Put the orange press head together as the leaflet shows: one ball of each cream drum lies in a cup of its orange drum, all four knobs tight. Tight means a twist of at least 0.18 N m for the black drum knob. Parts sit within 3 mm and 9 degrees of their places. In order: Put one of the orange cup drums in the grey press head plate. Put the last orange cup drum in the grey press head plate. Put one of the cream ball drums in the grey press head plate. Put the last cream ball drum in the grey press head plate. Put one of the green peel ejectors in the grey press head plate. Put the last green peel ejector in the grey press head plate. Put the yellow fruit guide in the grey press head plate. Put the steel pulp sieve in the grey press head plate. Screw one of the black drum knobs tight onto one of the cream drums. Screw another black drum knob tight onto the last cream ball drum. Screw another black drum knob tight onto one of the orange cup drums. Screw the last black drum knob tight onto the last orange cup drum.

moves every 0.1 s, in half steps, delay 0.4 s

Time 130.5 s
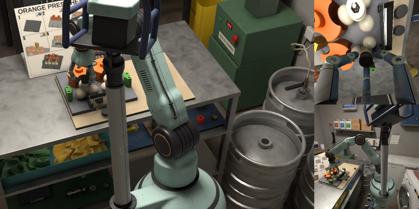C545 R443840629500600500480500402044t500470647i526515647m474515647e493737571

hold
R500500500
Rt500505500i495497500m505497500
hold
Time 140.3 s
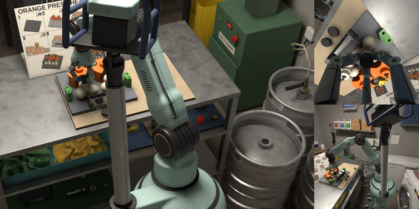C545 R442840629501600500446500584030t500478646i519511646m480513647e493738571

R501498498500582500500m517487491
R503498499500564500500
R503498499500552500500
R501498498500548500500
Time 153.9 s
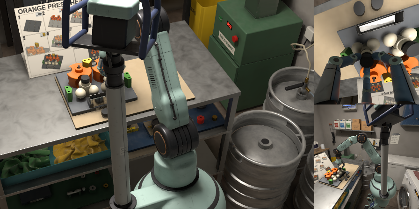C545 R468840640500600500413500550030t500477645i520511646m480512646e504735573

R502502501500608500500
R502502501500608500500
R503502499500608500500i488495495
R503502499500606500500
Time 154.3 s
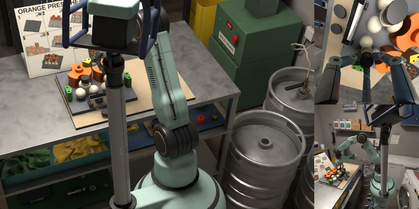C545 R468840640500600500477500597030t500477645i520511646m480512646e504735573

R500502500500608500500
R500502500500606500500
R501500498500608500500
R501502498500610500500
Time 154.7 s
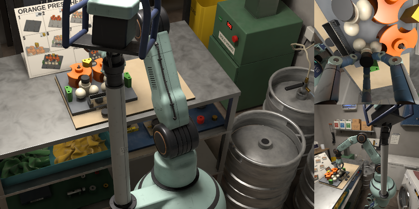C545 R468840640500600500556500583030t500477645i520510646m481512646e504735573

R500502500500606500500
R500502500500606500500
R500502500500606500500
R500502500500604500500
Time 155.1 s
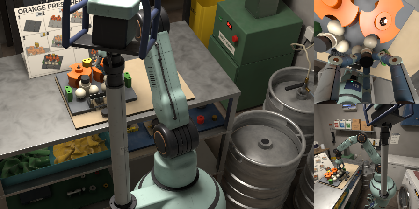C545 R468840640500600500599500516030t500477646i520511646m480511646e504735573

R500500500500568500500
R500500500500524500500
hold
hold
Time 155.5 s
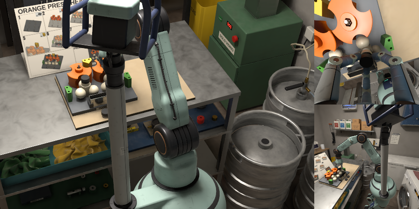C545 R468840640500600500579500439030t500477646i520511646m480511646e504735573

Rt500505499i494497498m505495498
R500498500t500501500i499500500m501500500
R500498500500498500500t500498500i502501500m498501500
R498498499501490498500t500496500i503502500m497502500
R498498499501452498500i503502500
R500500500498412499500m498501500
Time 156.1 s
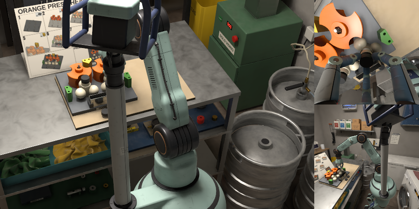C545 R468840640500600500566500425031t500476646i520511646m480511646e504735573

R500500500498394499500
R500500500500392500500i502501500m498501500
R500500500500392500500t500499500i502501500
R500500500498392499500t500498500i502501500m498501500
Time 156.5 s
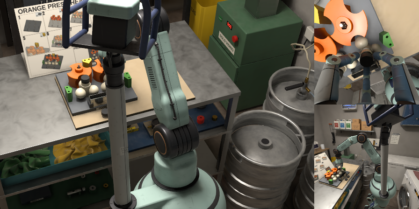C545 R468839640501600500583500444038t500472646i523513646m477513646e503734572

R500500500498390499500i501501500m499501500
R500502500499392502500
R500500500499392502500
R500500500500390500500
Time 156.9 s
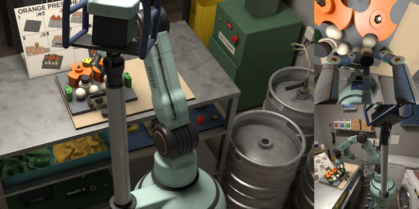C545 R468839640501600500597499523041t500472646i525514646m475514647e503734573

R500500500500390500500
R500500500498392499500
R500500500499394497500
R500500500500390500500
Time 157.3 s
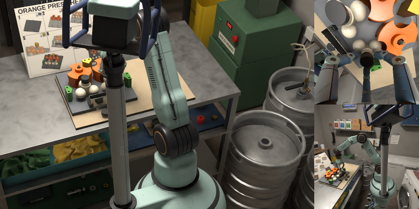C545 R468839640500600500549500587043t500470646i526515647m474515647e503734573

R500500500500392500500
R499500502500390500500
R499500502498392499500
R500500500498390499500
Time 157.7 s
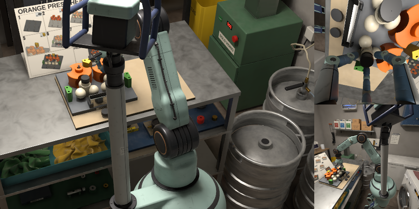C545 R467839640501600500469500595044t500470646i526515647m474515647e503735573

R501500498500392500500
R501500498500392500500
R500500500500390500500
R499500502500392500500
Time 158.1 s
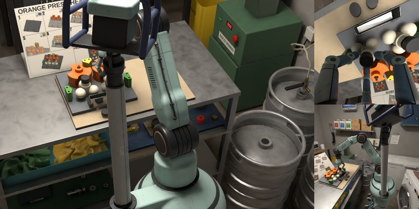C545 R467839640500600500408500540044t500470646i526515647m474515647e503735573

R500500500500392500500
R500500500500392500500
R500500500501392498500
R502500501501392498500
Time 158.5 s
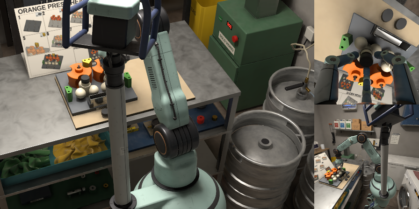C545 R468839640500600500409500459044t500470646i526515647m474515647e503735573

R500500500498390499500
R500500500498398499500
R500500500500438500500
hold
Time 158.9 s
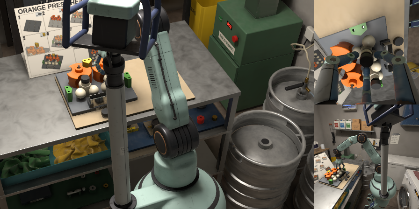C545 R468839640501600500467501405044t500470646i526515647m474515647e503735573

hold
hold
Rt500504500i496498500m504498500
hold
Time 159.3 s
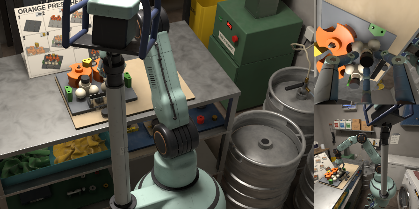C545 R468839640501600500527500404044t500470646i526515647m474515647e503735573

Rt500504500i496498500m504498500
Rt500504500i496498500m504497500
Rt500504500i496498500m504497500
Rt500504500i498499500m502499500
R500500500500524500500t500502499i496497498m504498498
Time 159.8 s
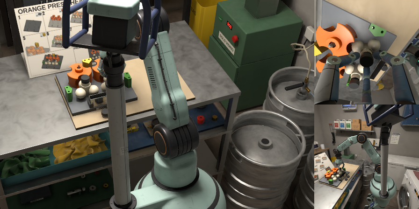C545 R468839640501600500526500403037t500474646i523513647m477513647e503735573

R500500500500568500500t500506498i491495496m509495496
R500500500500598500500t500509496i487493494m513492494
R500500500502610501500m512492494
R500498500502610501500
R500498500500610500500m511492495
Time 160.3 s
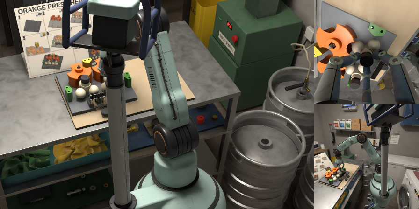C545 R468839640501600500519500402032t500476647i521512647m479512647e503735573

R500498500500610500500
R500498500500608500500
R500498500500610500500
R500498500502608501500
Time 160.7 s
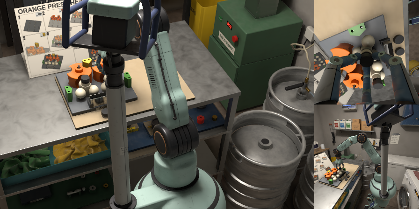C545 R468839640501600501444501417030t500477646i520511646m481512646e503734573

R501498498502610501500
R501498498500610500500
R500498500500610500500
R500498500500610500500
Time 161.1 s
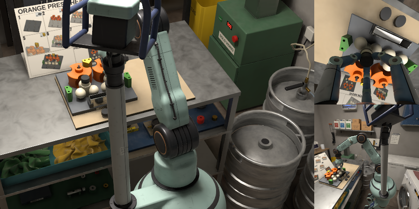C545 R467840640501600500401501485030t500477646i520511646m481512646e503735573

R501498498502608501500
R501498498502608501500
R500498500500608500500
R500498500499610502500
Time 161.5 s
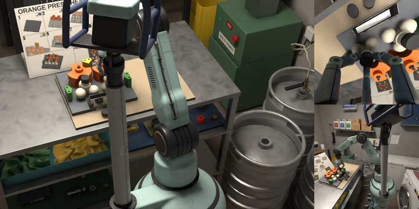C545 R468840640501600500423501564030t500477646i520511646m480511647e503735573

R498498499502610501500
R498496499502610501500
R500496500500610500500
R500498500500612500500
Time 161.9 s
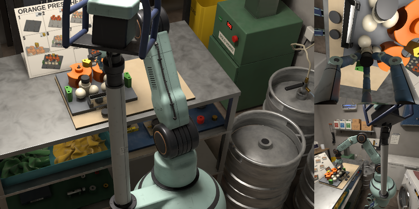C545 R468840640501600500494500600030t500477646i520511646m480512647e503735573

R500498500502608501500
R500498500502608501500
R498498499500608500500
R498498499500608500500
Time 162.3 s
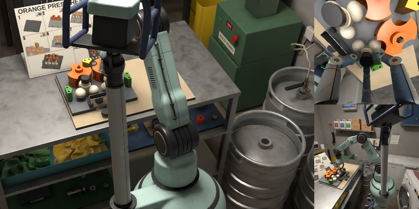C545 R468840640501600500570500571030t500477646i520511646m480512647e503735573

R501498498502610501500
R500498500502608501500
R498498499500584500500i488495494m510492494
R498498499500540500500
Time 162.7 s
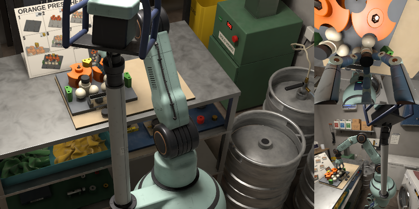C545 R468840640501600500600499496030t500477646i520511646m480512647e503735573

hold
hold
Rt500506497i491496496m507494496
R500498500500498500500t500502499i497499499m503498499
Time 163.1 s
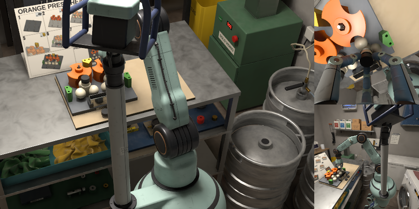C545 R468840640500600500570500428030t500477646i520511646m481511646e503735573

Rt500499500i501500500m499501500
R500498500500490500500t500497500i503501500m497501500
R500500500500452500500t500495500i504502500m496502500
R500500500500412500500
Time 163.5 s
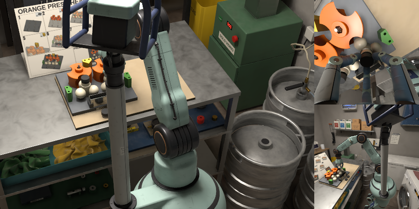C545 R468840640500600500567500425031t500477646i520512646m480512646e503735573

R501500498500392500500t500498500m497502500
R501500498500392500500t500499500i501501500
R500500500500392500500i501501500
R499500502498392499500
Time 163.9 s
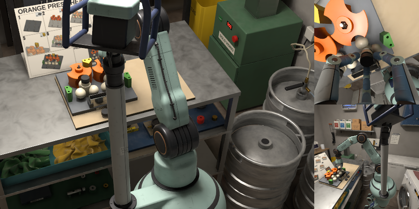C545 R467840640500600500583500445038t500472646i524513646m477513646e503735573

R502500501498390499500m499500500
R502500501500392500500
R500500500500392500500
R500500500500394500500
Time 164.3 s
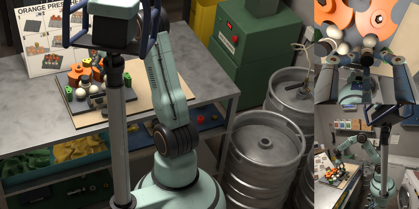C545 R467839640500600500597500525042t500471646i525515646m475515646e503734572

R500500500500392500500
R500500500500392500500
R498500499498392499500
R500500500498390499500
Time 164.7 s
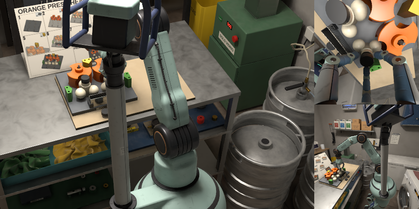C545 R468840640501600500548500588043t500471646i526515646m474515646e503735573

R500500500500392500500
R500500500500390500500
R500500500500390500500
R500500500500392500500
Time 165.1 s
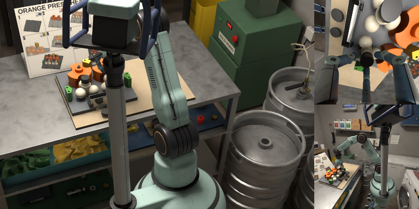C545 R467840640501600500467500594043t500471646i526515646m474515646e503735573

R500500500500390500500
R500500500499390497500
R499500502499392497500
R499500502500392500500
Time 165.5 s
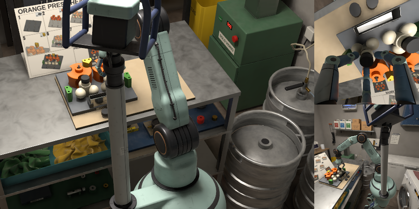C545 R468840640500600500408500540043t500471646i526515646m474515646e503735573

R500500500500394500500
R501500498500394500500
R500500500500390500500
R500500500498392499500
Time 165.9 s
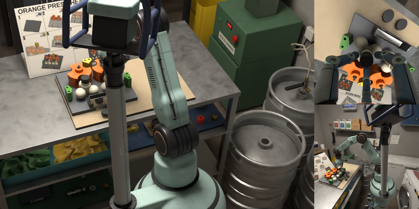C545 R467840640501600500409501458043t500471646i526515646m474515646e503735573

R500500500498392499500
R500500500500400500500
R500500500500438500500
R500500500500480500500
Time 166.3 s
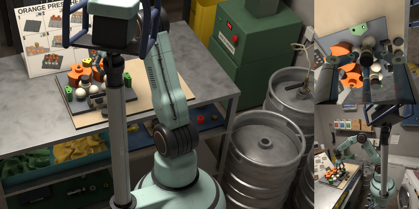C545 R468840640501600500469501405043t500471646i526515646m474515646e503735573

R500500500
hold
Rt500504500i496498500m504498500
hold
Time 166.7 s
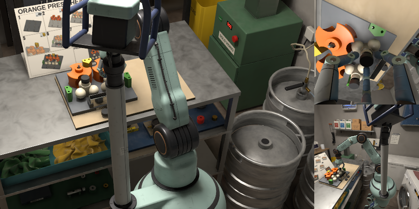C545 R468840640501600500527500404043t500471646i526515646m474515646e503735573

Ri496498500m504498500
Rt500504500i496498500m504498500
Ri496498500m504498500
Rt500499500i496497500m504498500
Rt500502499i497498498m503498498
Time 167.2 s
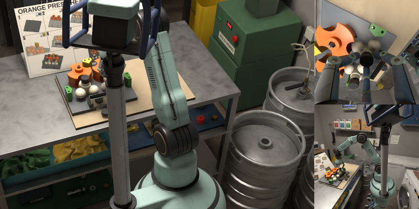C545 R468840640501600500527500404036t500474646i523513646m477513646e503735573

Rt500506498i492495496m508496496
Rt500510496i488493494m512493494
hold
R500500500500506500500
R500498500500546500500
R500498500500588500500
R500498500502606501500
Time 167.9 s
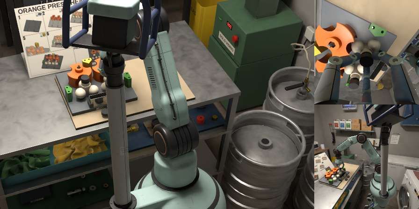C545 R468840640501600500527500404031t500476646i520512646m480511646e503735573

R500498500502610501500
R500498500500608500500
R500498500500610500500
R500498500500608500500
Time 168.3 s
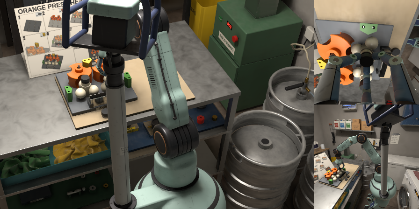C545 R468840640501600500482500402030t500476646i520511646m480512646e503735573

R500498500502610501500
R502498501502610501500
R502498501500608500500i488495495m510492495
R500498500500610500500
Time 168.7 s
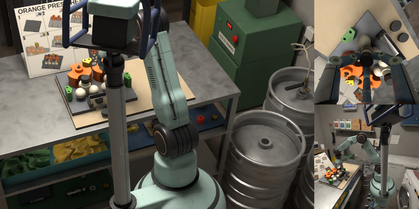C545 R467840640501600500416500446030t500476646i520511646m481512646e503735573

R500498500500610500500
R501498498500610500500
R501498498500608500500
R500498500502610501500
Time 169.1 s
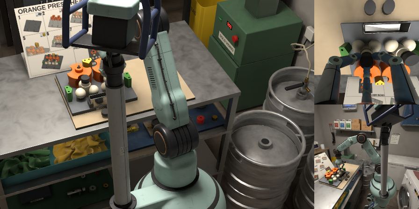C545 R468840640501600500404500526030t500476646i520511646m481512646e503735573

R500498500502608501500
R500498500500608500500
R500498500500608500500
R500498500500608500500
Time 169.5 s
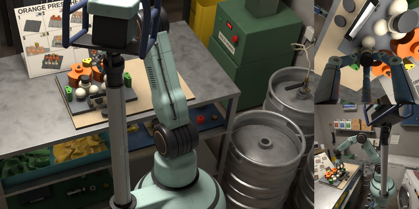C545 R468840640500600500455500589030t500476646i520512646m480511646e503735573

R501498498500608500500
R500498500502610501500
R500498500502612501500
R501498498500608500500
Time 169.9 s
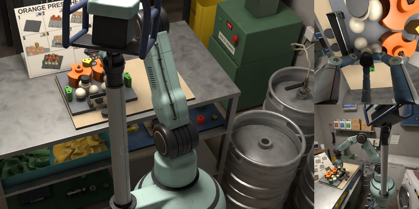C545 R468840640501600500535500594030t500476646i520511646m480511646e503735573

R500498500500608500500
R498498499500608500500
R498498499502608501500
R500498500502610501500
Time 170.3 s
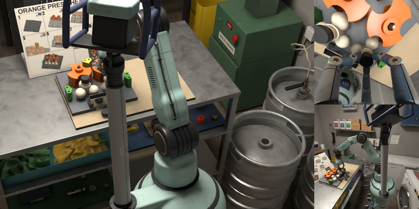C545 R468840640500600500593500536030t500476646i520511646m480511646e503735573

R498498499500604500500
R498498499500564500500
R500496500500522500500
hold
